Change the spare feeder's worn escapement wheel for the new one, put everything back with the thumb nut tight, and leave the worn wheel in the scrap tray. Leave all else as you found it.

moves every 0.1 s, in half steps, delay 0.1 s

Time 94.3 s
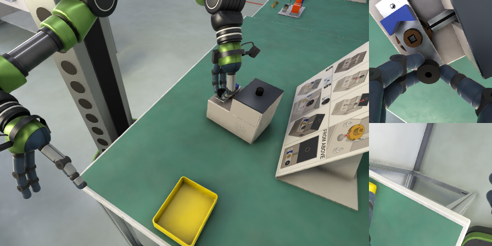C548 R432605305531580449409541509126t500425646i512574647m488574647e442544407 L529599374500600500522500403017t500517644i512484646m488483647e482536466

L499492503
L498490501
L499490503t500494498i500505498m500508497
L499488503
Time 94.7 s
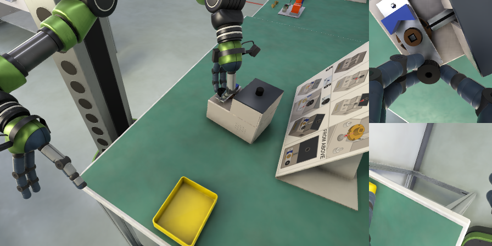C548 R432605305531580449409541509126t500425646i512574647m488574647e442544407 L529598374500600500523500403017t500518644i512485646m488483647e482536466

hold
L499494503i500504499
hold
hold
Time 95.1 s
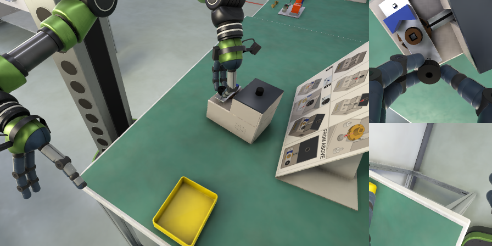C548 R432605305531580449409541509126t500425646i512574647m488574647e442544407 L529597374500600500522500403017t500518645i512485646m488483647e482536466

hold
L497484508
L490472517
L473468539497500499500
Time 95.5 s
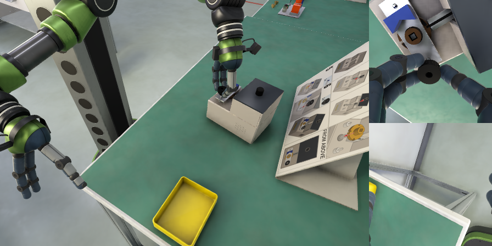C548 R432605305531580449409541509126t500425646i512574647m488574647e442544407 L529596374500600500522500403017t500518645i512484646m488483647e482536467

L455478564
L441502588497500499500
L435528599t500492497i500506498
L438560595m500509497
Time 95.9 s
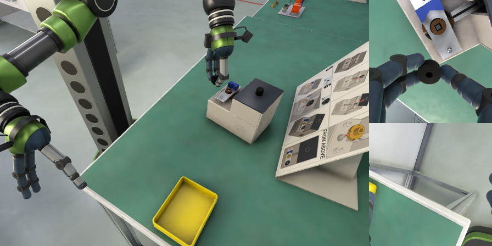C548 R432605305531580449409541509126t500425646i512574647m488574647e442544407 L523592383500600499523499403017t500518645i512484646m488483647e476541476

L445582582t500491497i500507498
L459602563t500495499i500504499m500507498
L471610545503500501500
L483602527
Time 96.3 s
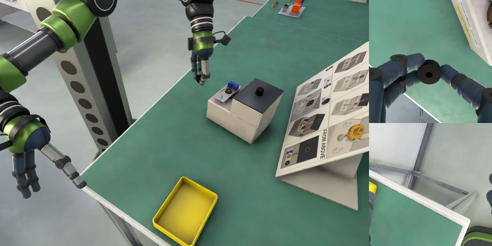C548 R432605305531580449409541509126t500425646i512574647m488574647e442544407 L514605398501600499522498403017t500518645i512485646m488483647e468545491

L490582513t500494498
L496560506t500492497
L497542503500500500500t500491497i500505498m500508497
L499524503t500494498i500504499m500507498
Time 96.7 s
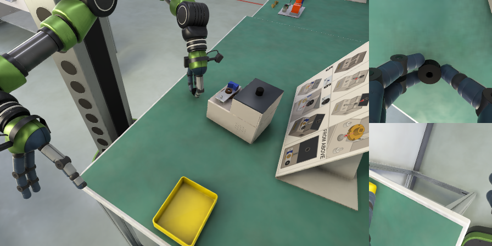C548 R432605305531580449409541509126t500425646i512574647m488574647e442544407 L511620401500600500522500403017t500519645i512485646m488483647e467545492

hold
hold
hold
Lt500496499i500503499m500505498
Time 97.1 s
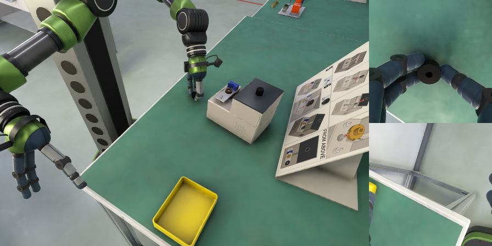C548 R432605305531580449409541509126t500425646i512574647m488574647e442544407 L511623401500600500522500403017t500518645i512485646m488483647e467545491

Lt500499500i500501500m500502500
L499498503t500501500i500499500m500499500
Lt500502500i500498500m500498500
Lt500503500i500496500m500497500
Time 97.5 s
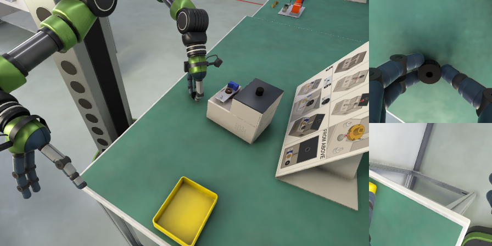C548 R432605305531580449409541509126t500425646i512574647m488574647e442544407 L511623401500600500522500403020t500520645i512484647m488482647e467545491

Lt500504500i500495500m500496500
Lt500512500i500486500m500487500
Lt500519500i500480500m500480499
Lt500525500i500474500m500475499
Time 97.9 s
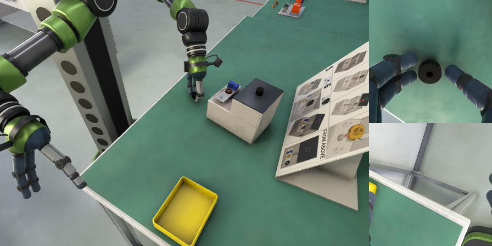C548 R432605305531580449409541509126t500425646i512574647m488574647e442544407 L511623401500600500522500403037t500528645i512474647m488474647e467545491

Lt500527500i500473499m500473499
Lt500522500i500477500m500478500
Lt500513500m500486500
Lt500505500
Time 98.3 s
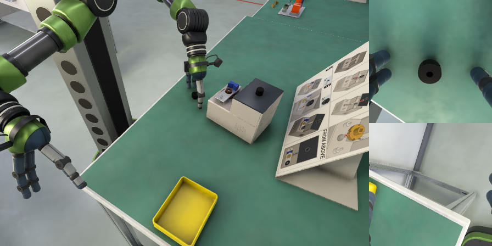C548 R432605305531580449409541509126t500425646i512574647m488574647e442544407 L511623401500600500522500403097t500558646i512444647m488444647e467545491

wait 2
L498496501
L498492501
L499484503
L499474503500502500500
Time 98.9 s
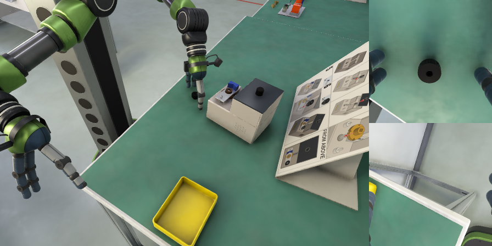C548 R432605305531580449409541509126t500425646i512574647m488574647e442544407 L511623401500600500522500403103t500561646i512440647m488440647e467545491

L499462503500508500500
L500452500500516500500
L504442498500526500500
L508434494499536498500
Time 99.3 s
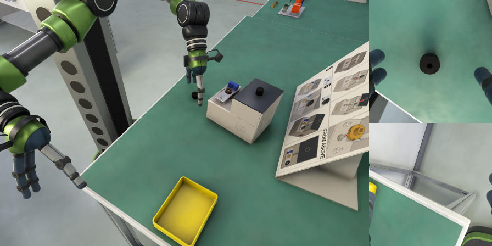C548 R432605305531580449409541509126t500425646i512574647m488574647e442544407 L511617401500600500519500402103t500561646i512440647m488440647e467545492

L515430489500544500500
L523430484500546500500
L531434476500546500500
L536442472500546500500
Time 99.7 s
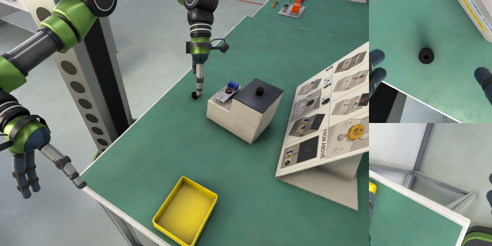C548 R432605305531580449409541509126t500425646i512574647m488574647e442544407 L514606399500600500495500400103t500561646i512440647m488440647e469544490

L543450467500546500500
L547458463500546500500
L553466460500546500500
L554474458500544500500
